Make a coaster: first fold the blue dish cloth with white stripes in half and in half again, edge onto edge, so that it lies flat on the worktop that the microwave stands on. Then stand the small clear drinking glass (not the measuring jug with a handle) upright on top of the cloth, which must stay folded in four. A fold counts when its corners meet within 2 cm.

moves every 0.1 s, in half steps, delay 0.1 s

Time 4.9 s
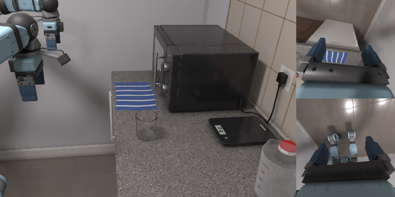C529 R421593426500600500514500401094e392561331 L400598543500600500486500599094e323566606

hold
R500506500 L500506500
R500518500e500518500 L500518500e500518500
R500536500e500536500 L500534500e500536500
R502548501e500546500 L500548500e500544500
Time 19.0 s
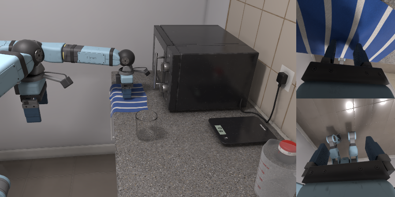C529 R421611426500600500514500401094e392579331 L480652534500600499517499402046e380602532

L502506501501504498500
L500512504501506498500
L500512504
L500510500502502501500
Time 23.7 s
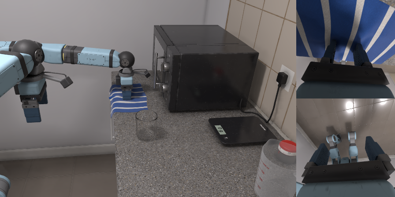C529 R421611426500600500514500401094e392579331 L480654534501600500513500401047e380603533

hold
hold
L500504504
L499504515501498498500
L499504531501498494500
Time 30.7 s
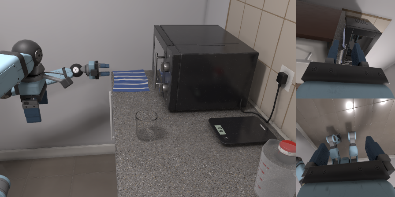C529 R421611426500600500514500401094e392579331 L450654614599500514500400500035e310673579

L511500501
L510500503
L511500501
L511500501
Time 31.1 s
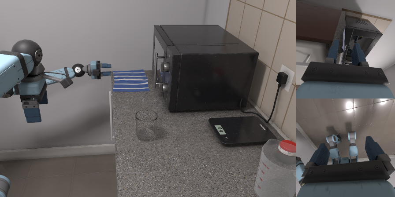C529 R421611426500600500514500401094e392579331 L453654615599500514500400500035e313672580

L511500501
L510500503
L511500501
L512500502
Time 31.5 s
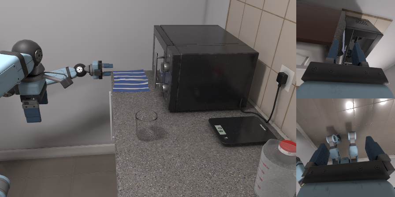C529 R421611426500600500514500401094e392579331 L455654615599500514500400500035e315670580

L512500502
L511500501e507490508
L511502501
L512500502
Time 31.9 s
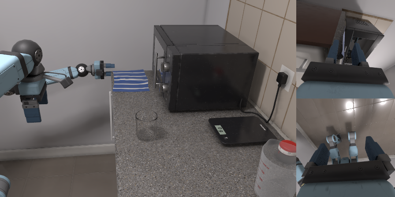C529 R421611426500600500514500401094e392579331 L458654615599500514500400500035e317669581

L511500501
L511500501
L511500501
L512498502
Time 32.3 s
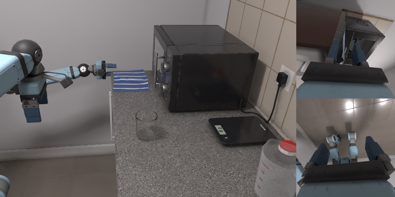C529 R421611426500600500514500401094e392579331 L460654615599500514500400500036e319667582

L512500502
L511500501
L506500501
hold
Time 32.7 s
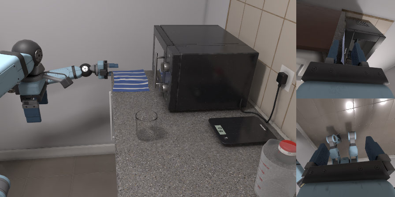C529 R421611426500600500514500401094e392579331 L463654616599500514500400500036e321665582

hold
L501500498500500500497
L500500496
L500500496500500500497
hold
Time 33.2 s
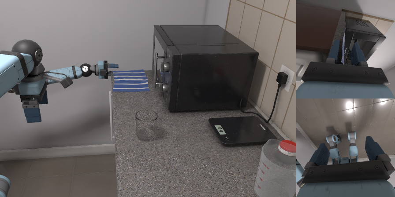C529 R421611426500600500514500401094e392579331 L463654616599500514500400500032e321665582

L500500496498500499497
hold
L500498496500500500497
hold
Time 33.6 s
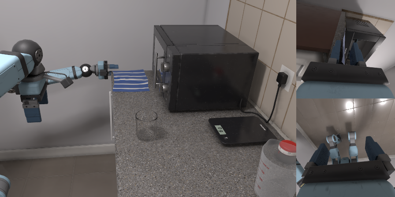C529 R421611426500600500514500401094e392579331 L463654616599500514500400500027e321665582

L502498496500500500497
hold
L502498496498500499497
hold
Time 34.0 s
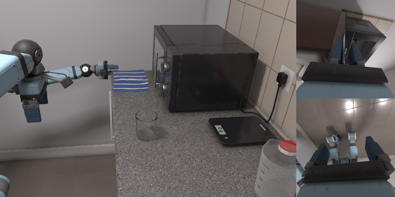C529 R421611426500600500514500401094e392579331 L463654616599500514500400499022e321665582

L502496496500500500497
hold
L502496496498500499497
hold
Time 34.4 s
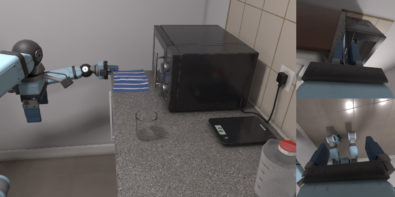C529 R421611426500600500514500401094e392579331 L463654616599500514500400499017e321665582

L500498496500500500497
hold
L500498496498500499497
hold
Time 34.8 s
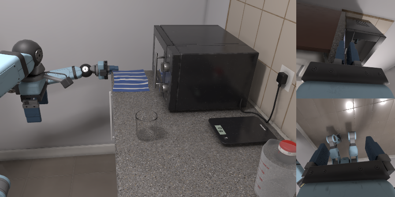C529 R421611426500600500514500401094e392579331 L463654616599500514500400499012e321665582

L502496496499500502497
hold
hold
hold
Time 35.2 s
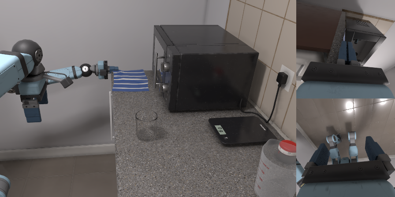C529 R421611426500600500514500401094e392579331 L463654616599501514501400500002e321665582

L500498496498500499497
hold
hold
L504486497514502512507
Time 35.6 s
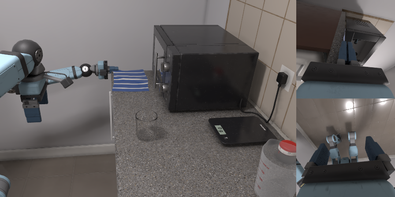C529 R421611426500600500514500401094e392579331 L463654616599500514500400500002e321665581

L508470498532504529500
L522436480553508546500
L537410461570516560500
L551412446579524565500
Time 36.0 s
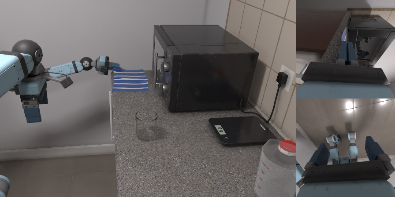C529 R421611426500600500514500401094e392579331 L465647614598517512519405476002e326661582

L563430436583534562500
L570450424583544553500
L572464411581550543500
L566480401582554530500
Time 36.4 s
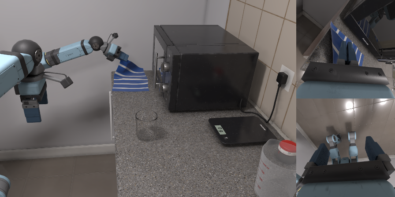C529 R421611426500600500514500401094e392579331 L479631599585551512538455419002e344637584

L554494395584558520500
L533512391588562513500
L511526390587562510500
L479540394588560508500
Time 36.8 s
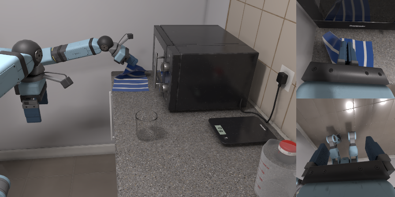C529 R421611426500600500514500401094e392579331 L490629576581557512499522403002e355627577

L450554399587558508500
L422576409587556508500
L408590422582552507500
L439560454550532504500
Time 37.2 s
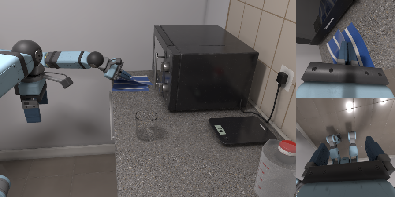C529 R421611426500600500514500401094e392579331 L479642553585552513461576448002e348631583

L478520486515512501500
hold
L500500500
R500500500
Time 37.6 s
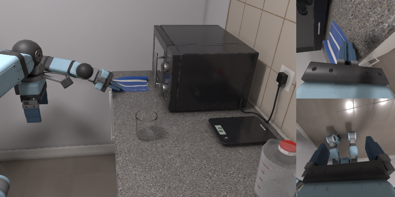C529 R421611426500600500514500401094e392579331 L471649547586550512454585473002e343633588

hold
L498500499
L495500497
hold
